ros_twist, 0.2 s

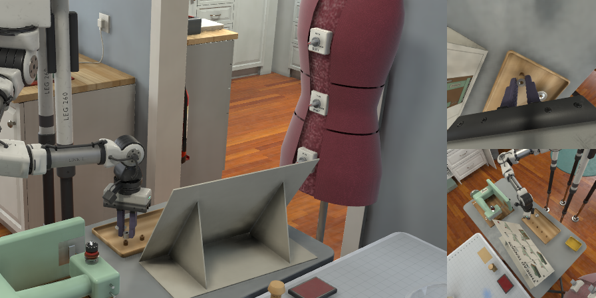R 556 217 42, 0 0 -100, -57 -82 0, 17. Base. Camera 2052 -250 901, -84 41 -37, 41 91 7

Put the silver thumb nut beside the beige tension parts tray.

twist: {linear: {x: 0.000, y: 0.002, z: -0.022}, angular: {x: 0.00, y: 0.00, z: 0.00}}
gripper: {position: 0.014}
cmd_vel: {linear: {x: 0.000, y: 0.000}, angular: {z: 0.00}}
